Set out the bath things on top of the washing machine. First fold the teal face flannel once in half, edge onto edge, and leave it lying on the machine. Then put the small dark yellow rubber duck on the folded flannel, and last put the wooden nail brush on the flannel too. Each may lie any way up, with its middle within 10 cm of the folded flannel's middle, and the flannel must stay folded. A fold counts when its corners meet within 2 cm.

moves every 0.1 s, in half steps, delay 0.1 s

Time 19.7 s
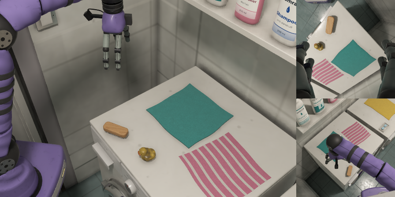C545 R477661459500600500516500599126t518426647i518574647m482574647r482426647e416603402

hold
R507508501500498500500t500506500i500494500m500494500r500506500
R523522500500494500500t500512500i500489500m500489500r500511500
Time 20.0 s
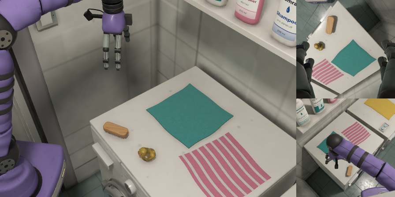C545 R477661459500600500515500599126t518426647i518573647m482573647r482427647e416603402

R542540502500488500500t500511500i500489500m500489500r500511500
R557556502500480500500t500509499i500489499m500489499r500511499
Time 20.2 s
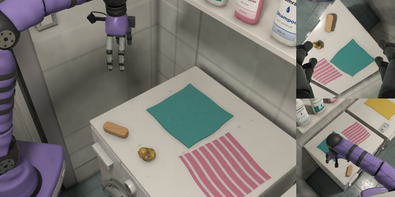C545 R479663459500600500514500599119t518432647i518568647m482568647r482432647e418604403

R572568503500470500500t500506500i500489500m500489500r500511500
R583578505500462500500t500505500i500489500m500489500r500511500
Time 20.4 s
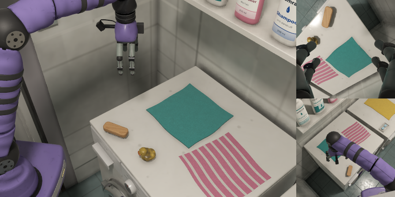C545 R487671459500600500503500600102t518440647i518559647m482559647r482441647e422606405

R589582504501456498500t500505500i500488500m500488500r500512500
R592582504501454498500t500507500i500489500m500489500r500511500
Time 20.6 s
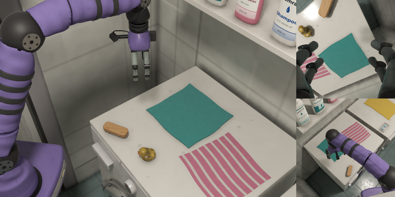C545 R497680460499600500488500599093t518443647i518552647m482552647r482448647e429609409

R592578504501454498500t500508500i500489500m500489500r500511500
R595578506500454500500t500509500i500495500m500495500r500505500
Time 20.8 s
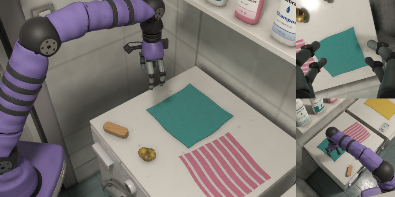C545 R507689460500600500470500595081t518448647i518545647m482545647r482455647e438615411

R596574505501458498500t500509500i500495500m500495500r500505500
R597572503501464498500t500509500
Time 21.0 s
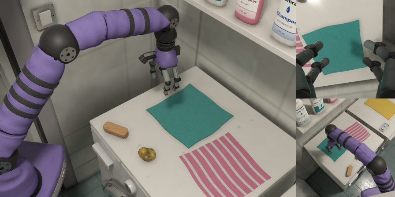C545 R518698460499600500454500589072t518453647i518541647m482541647r482459647e447622414

R590562502500472497500t500501500i500493499m500493499r500507499
R580552505500482497500t500510499i500480497m500480497r500520497
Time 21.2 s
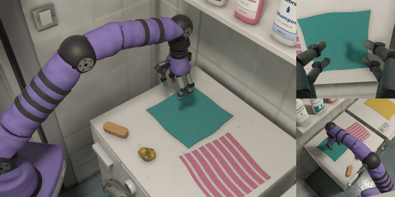C545 R528705461499600500443500582065t518459647i518539647m482539647r482461647e457631416

R562538503501492498500t500502500i500498500m500498500r500502500
R544528502i500506501m500506501r500494501
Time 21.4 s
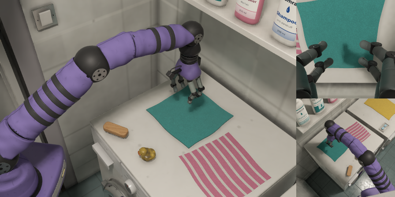C545 R535709461500600500439500579058t518459647i518533646m482533646r482467646e464641418

R524516501
R510506500
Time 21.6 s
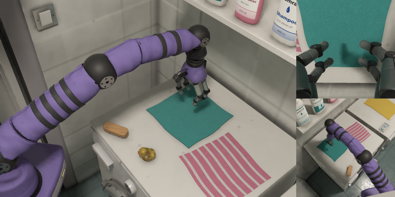C545 R540713461499600500438500579058t518461647i518535647m482535647r482465647e468648419

hold
hold
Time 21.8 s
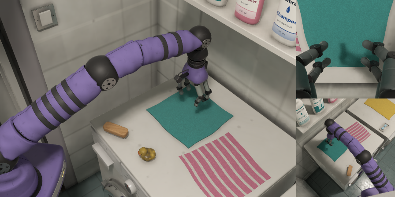C545 R541714461500600500438500579061t518461647i518539647m482539647r482461647e469650420

R500500500
R499512502
R499528502
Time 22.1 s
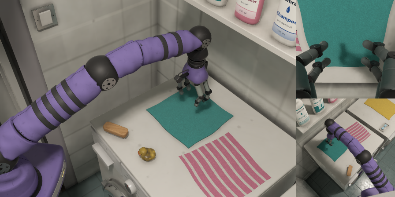C545 R541714461500600500438500579062t518461647i518539647m482539647r482461647e469650420

R498544503
R498554503
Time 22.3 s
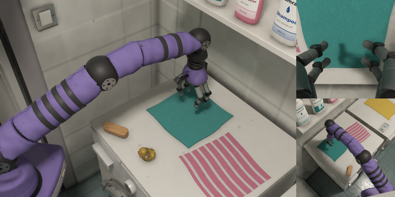C545 R541716461500600500438500579062t518461647i518539647m482539647r482461647e469651420

R498556503
R498550503
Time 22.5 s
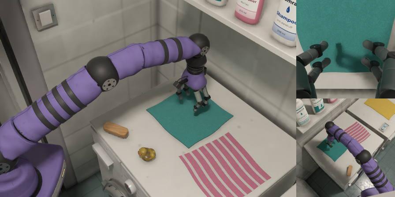C545 R541723462500600500438500579062t518461647i518539647m482539647r482461647e470651420

R498538503
R499526502
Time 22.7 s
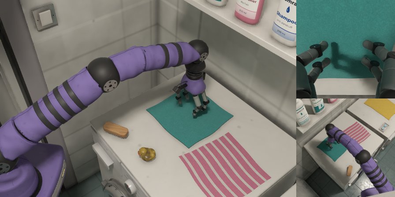C545 R541729462500600500438500579062t518461647i518539647m482539647r482461647e470653420

R498514499
hold
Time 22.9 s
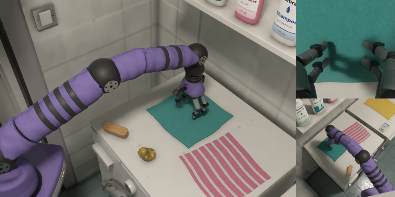C545 R541732462500600500438500579062t518461647i518539647m482539647r482461647e470653420

R500498500
hold
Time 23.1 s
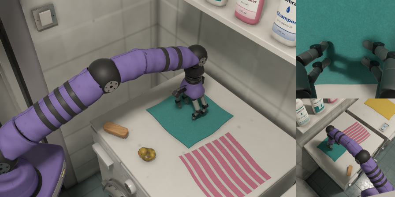C545 R540732462500600500438500579062t518461647i518539647m482539647r482461647e470653420

R500500500
R500504500
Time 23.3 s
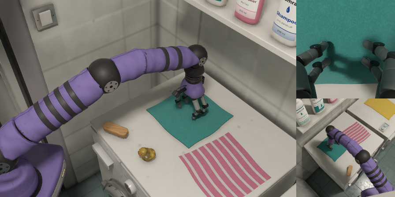C545 R540732462500600500438500579062t518461647i518539647m482539647r482461647e470653420

R500508500
R500510500
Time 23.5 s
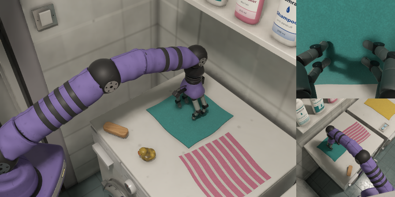C545 R541733462500600500438500579062t518461647i518539647m482539647r482461647e470654420

R498510499
R498510499
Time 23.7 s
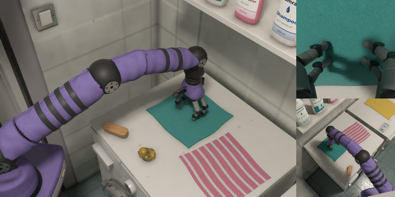C545 R541734462500600500438500579062t518461647i518539647m482539647r482461647e471654420

R500508500
R500512500
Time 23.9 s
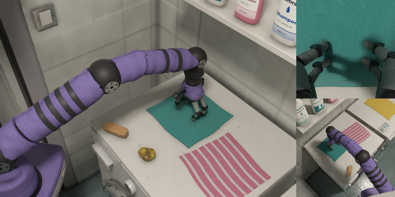C545 R540735462500600500438500579062t518461647i518539647m482539647r482461647e471654420

R500500500
hold
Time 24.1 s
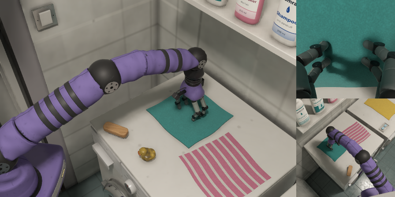C545 R540735462500600500438500579062t518461647i518539647m482539647r482461647e471654420

hold
hold
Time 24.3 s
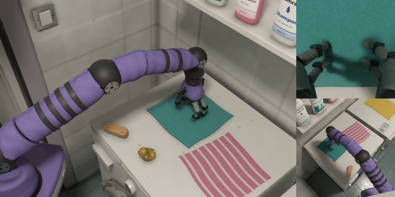C545 R540735462500600500438500579062t518461647i518539647m482539647r482461647e471654420

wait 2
R498500499
R490502497
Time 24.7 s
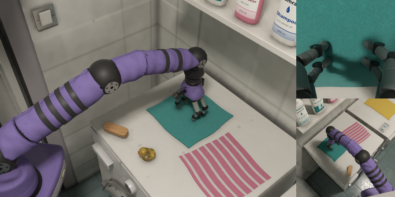C545 R541735462500600500438500579062t518461647i518539647m482539647r482461647e471654420

R479504494
R466504488
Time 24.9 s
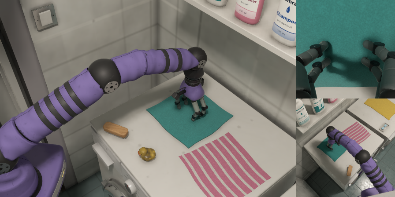C545 R540735462500600500438500579062t518461647i518539647m482539647r482461647e470653420

R457504484
R452504483
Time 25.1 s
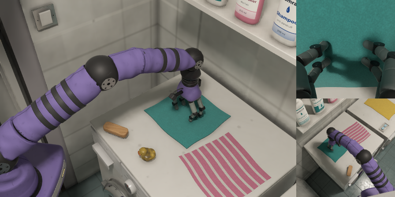C545 R537735461500600500438500579062t518461647i518539647m482539647r482461647e468648419

R454504484
R463504486
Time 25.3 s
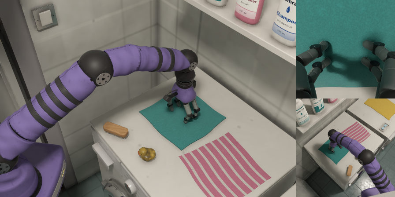C545 R532735459501600501439500579062t518461647i518539647m482539647r482461647e466643417

R473504489m500500499
R484504495
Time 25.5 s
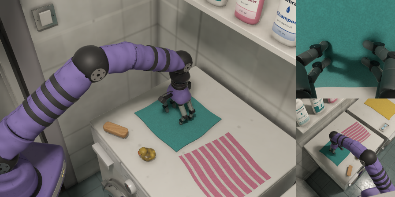C545 R528735458501600501438500579062t518461647i518539647m482539647r482461647e463639416

Ri500501500
Rr500500499
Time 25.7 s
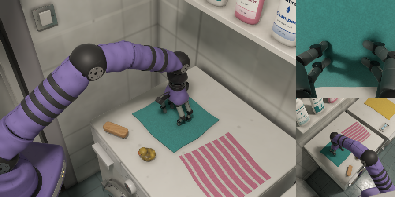C545 R526735457500600500439500579062t518461647i518539647m482539646r482461647e462637415

Rm500501501
Rt500503500i500497500m500497501r500503500
Rt500505500i500495500m500495501r500505501
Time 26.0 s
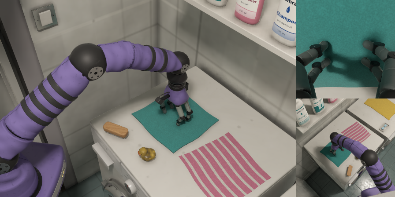C545 R526735457500600500438500579062t518461647i518539646m482539646r482461646e462637416

hold
R500504500t500505500i500495500m500495500r500505500
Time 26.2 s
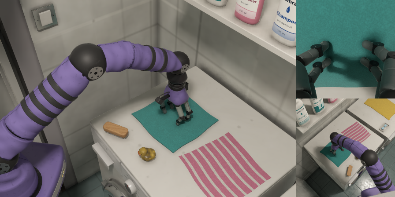C545 R526735457500600500438500579059t518463647i518538646m482537647r482462646e462637416

Rt500505500i500495500m500495500r500505500
Rt500505500i500495500m500495500r500505500
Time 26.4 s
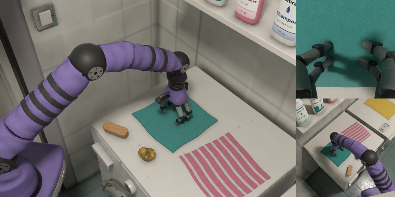C545 R526735457500600500438500579053t518466647i518535646m482535647r482465647e462637416

Rt500505500i500495500m500495500r500505500
Rt500506500i500495500m500495500r500505500
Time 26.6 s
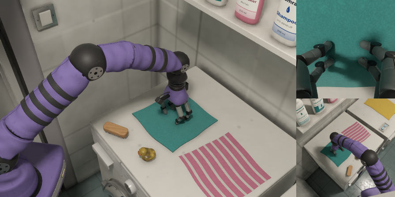C545 R526735457500600500438500579048t518468647i518533646m482532647r482467647e462637416

Rt500506500i500495500m500495500r500505500
Rt500506500i500495500m500495500r500505500
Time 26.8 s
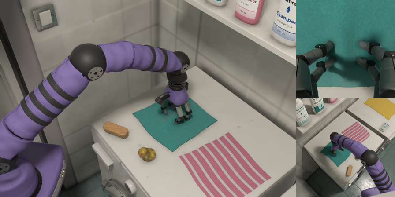C545 R526735457500600500438500579043t518472647i518531646m482530647r482470646e462637416

Rt500506500i500495500m500494500r500505500
Rt500506500i500495500r500505500
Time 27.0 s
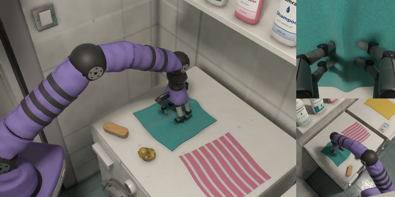C545 R526735457500600500438500579037t518475647i518528646m482528647r482472646e462637416

Rt500506500i500495500m500494500r500505500
Rt500506500i500495500m500494500r500505500
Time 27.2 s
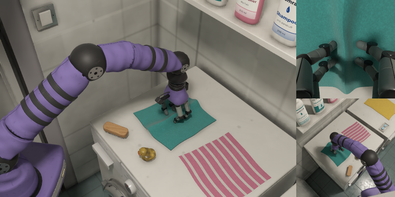C545 R526735457500600500438500579032t518478647i518526646m482525647r482475646e462637416

Rt500506500i500495500m500494500r500504500
Rt500506500i500495500m500494500r500504500
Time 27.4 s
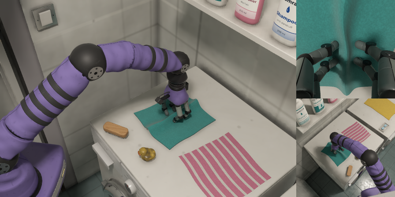C545 R526735457500600500438500579026t518482647i518524647m482522647r482478646e462637416

Rt500505500i500495500m500494500r500504500
Rt500505500i500495500m500494500r500504501
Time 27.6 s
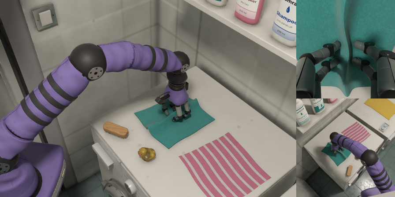C545 R526735457500600500438500579020t518486647i518522647m482519647r482480646e462637416

Rt500505500i500495500m500494500r500504501
Rt500505500i500495500m500494499r500504500
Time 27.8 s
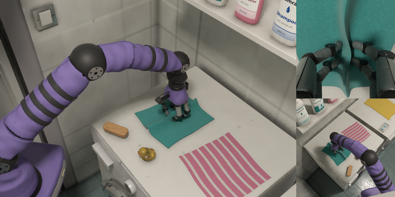C545 R526735457500600500438500579015t518489647i518519647m482516647r482483647e462637416

Rt500505500i500495500m500494500r500505500
Rt500505500i500495500m500494500r500505500
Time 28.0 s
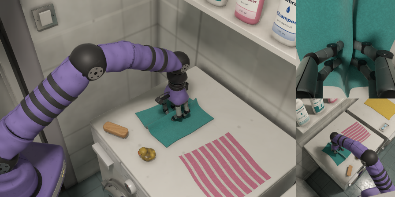C545 R526735457500600500438500579010t518491647i518517647m482513647r482486646e462637416

Rt500506500i500495500m500495500r500505500
Rt500502500i500494500m500494500r500505500
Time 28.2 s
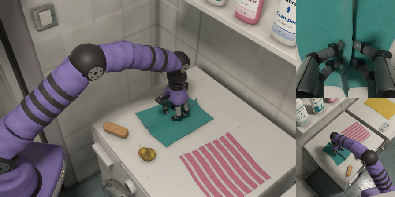C545 R526735457500600500438500579008t518492647i518516647m482511647r482488647e462637416

R499504502t500501499i500497500m500493499r500506500
Ri500498499m500492499r500507499
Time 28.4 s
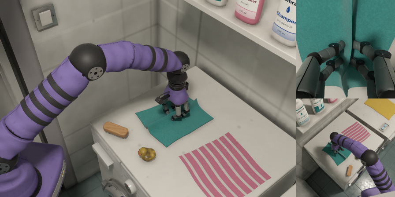C545 R526734457500600500438500579007t518493648i518516648m482511648r482488648e462637415

Rm500497499r500508499
Rt500506497i500493497m500492496r500508496
Rt500510496i500487496m500487494r500512494
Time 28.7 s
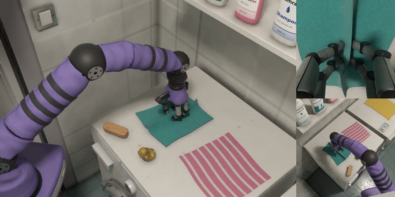C545 R526734457500600500438500579007t518492647i518515647m482510649r482489648e462637416

R499504502t500512495i500483494m500482492r500516492
Rt500512495
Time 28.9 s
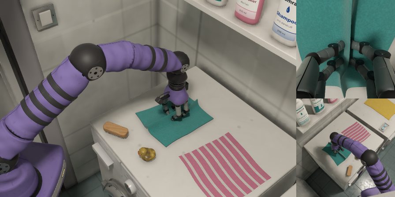C545 R526735457500600500438500579005t518493647i518513647m482509648r482490647e462637415

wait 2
R498492503
R496478505
